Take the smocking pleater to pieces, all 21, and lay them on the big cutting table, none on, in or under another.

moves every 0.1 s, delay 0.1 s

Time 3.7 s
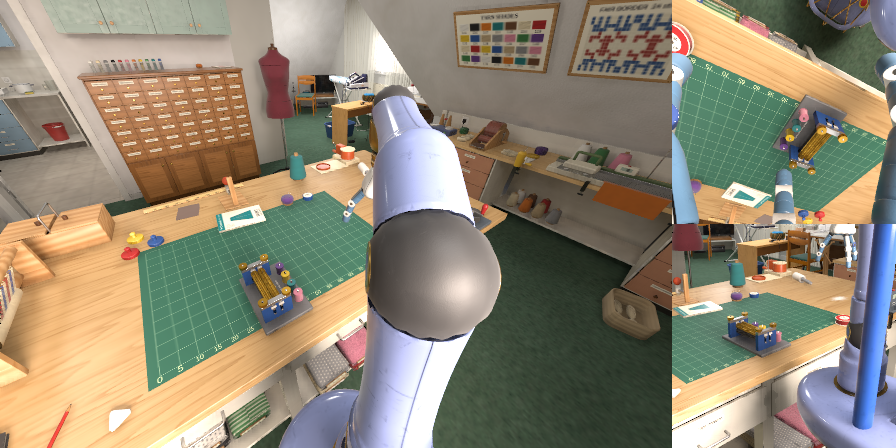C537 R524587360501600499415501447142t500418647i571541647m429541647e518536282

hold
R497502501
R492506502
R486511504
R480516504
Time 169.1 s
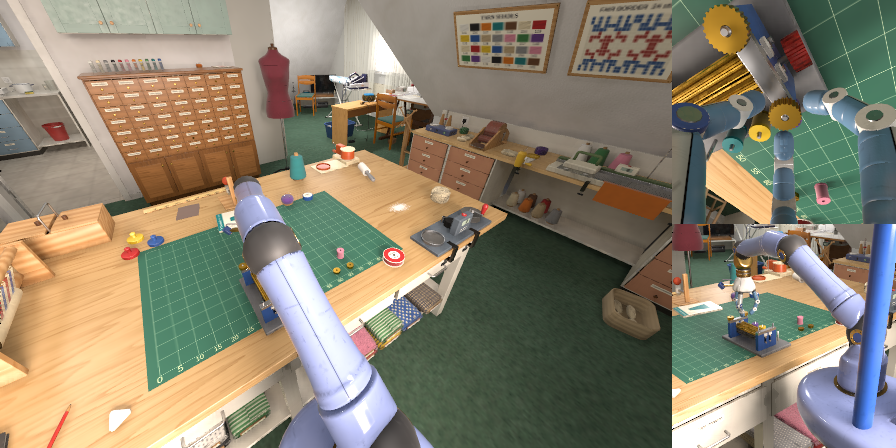C537 R440645401499600500557501582035t500474647i522513647m478513646e472572326

R500500500500549500500
R501500500501550500500
R501500500501550500500
R500499499500550500500
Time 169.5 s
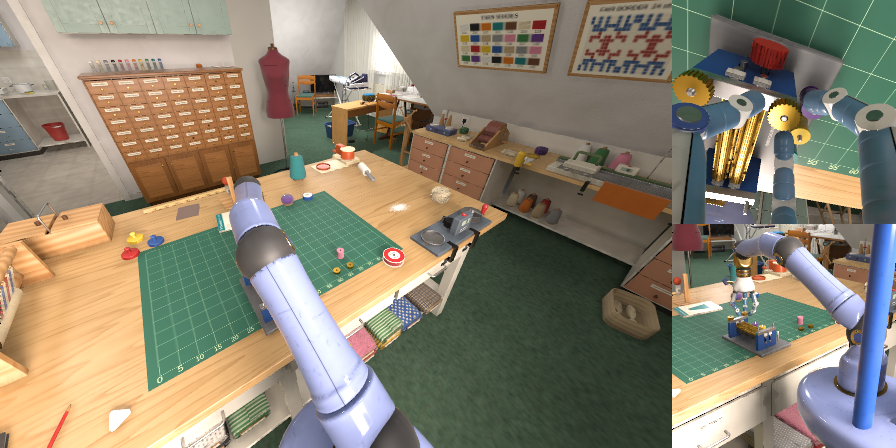C537 R441646401499600501598501522035t500474647i522513647m478513646e470573324

R500500499500550500500
R500500500500550500500
R500500500500549500500
R500500500500544500500
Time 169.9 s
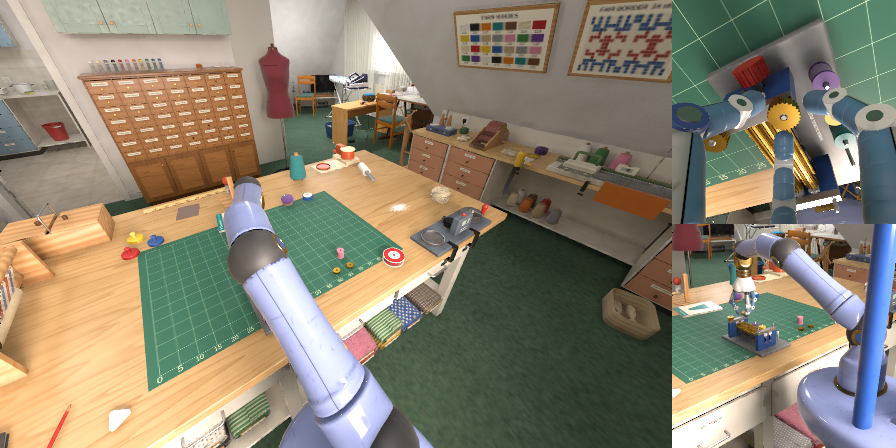C537 R441646399500600502586501450035t500474647i522513647m478513646e467575323

R500500500500538500500
R501500500500529500500
R501500500500521500500
R500500500500511500500
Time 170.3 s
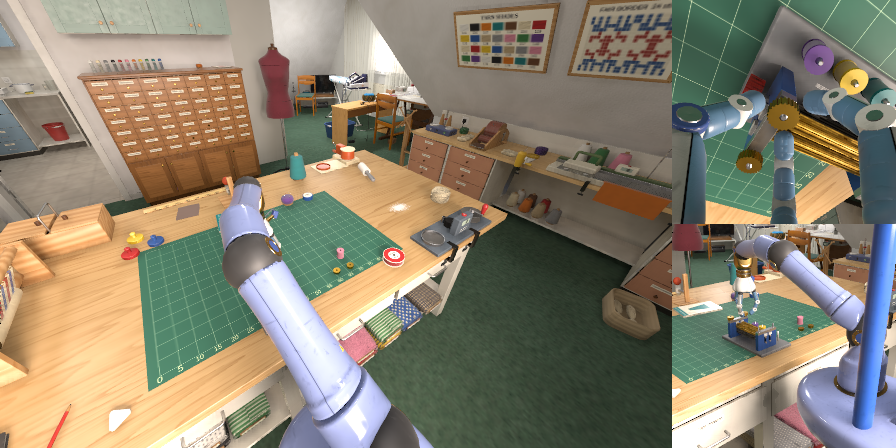C537 R441646399501600502554501416035t500474647i522513647m478513646e466575322

hold
hold
hold
Rt500505500i495497500m504498500
hold
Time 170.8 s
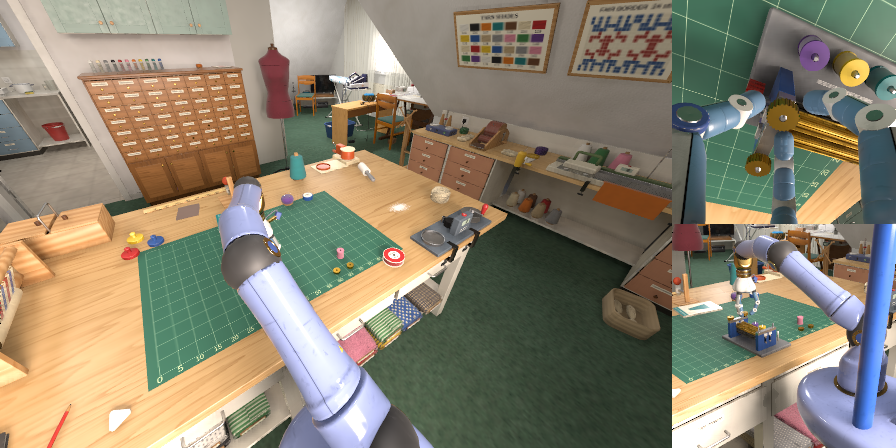C537 R441646399501600502545501411034t500475647i522513647m478512646e465576322

Rt500505500m504498500
Rt500505500i495497500m504498500
Rt500505500i495497500m504498500
Rt500501500i495497500m504498500
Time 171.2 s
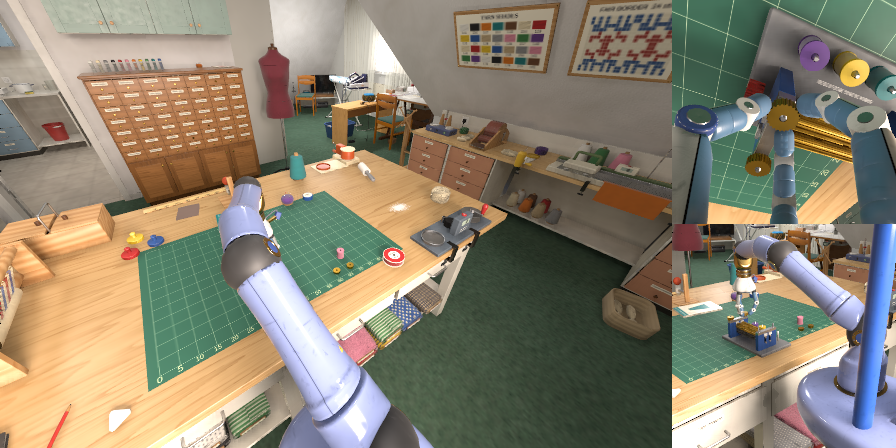C537 R441646399501600502545501411023t500480647i517510647m483510647e465576322

Rt500502499i498498499m501500500
Rt500507497i492495496m506496497
Rt500512494i486492492m512493493
Rt500515493i482489489m516490490
hold
R500499500500496500500t500510496i489492494m510493495
R500499500500489500500
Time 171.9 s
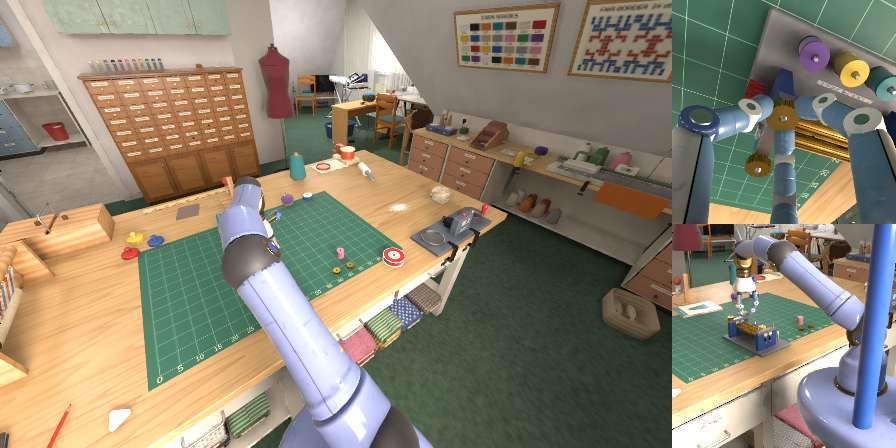C537 R441646399501600502547501412020t500482647i515510647m485509646e465576322

R500499500500480500500i489491494
R500499500500470500500
R500499500500462500500
R499499500500455500500t500511495i488490493m511493494
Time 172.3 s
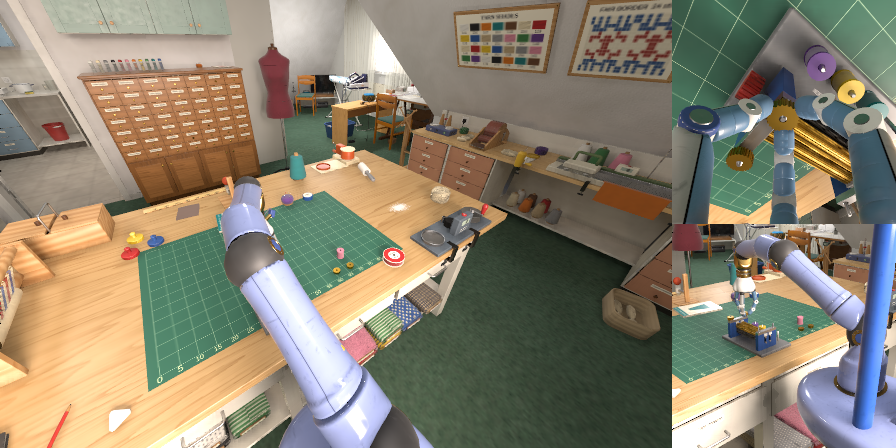C537 R441646399500600502579501438020t500481647i515510647m484509646e467575323

R499499499500451500500t500512494i487490492m513492493
R500499499500450500500t500514494i485488491m514491492
R500499499500450500500i484488490m515491491e504498502
R500499499500450500500t500514494m514490492e503499502
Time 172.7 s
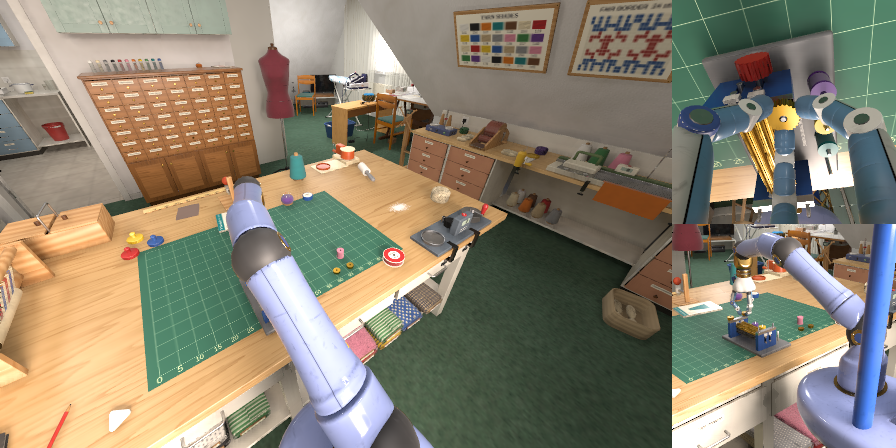C537 R441646400499600502600501498020t500482647i515510647m485509646e469573324

R499499499500450500500e505498503
R500499499500450500500e507497504
R500499499500450500500e507497504
R500499500500451500500e507497504
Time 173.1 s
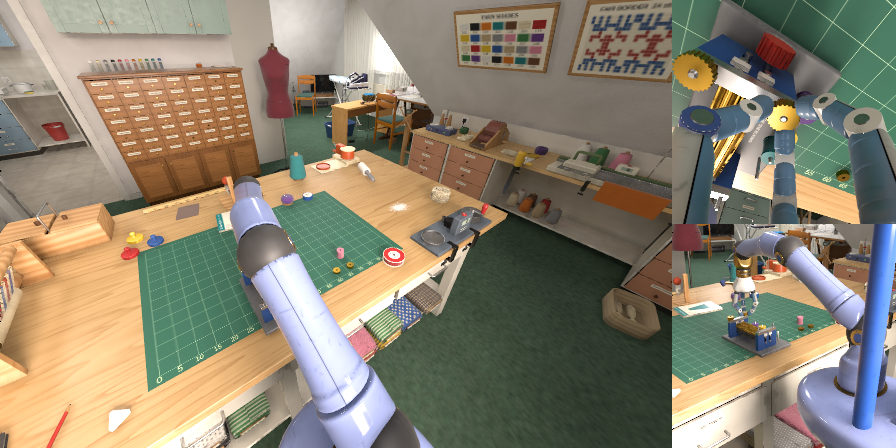C537 R440645401499600501569500573020t500482647i515510647m485510646e472572325

R500499499500450500500
R501499499500450500500
R501499499499450500500
R501499499499450500500i485486490
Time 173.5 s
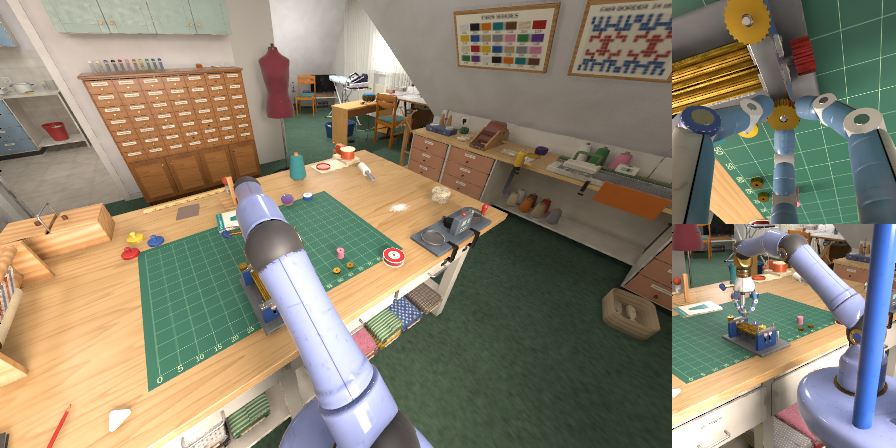C537 R439646401498600500502500600020t500482647i515510647m485510646e475571327

R501499499500450500500
R501499499500450500500
R501499499500450500500
R501499499500450500500
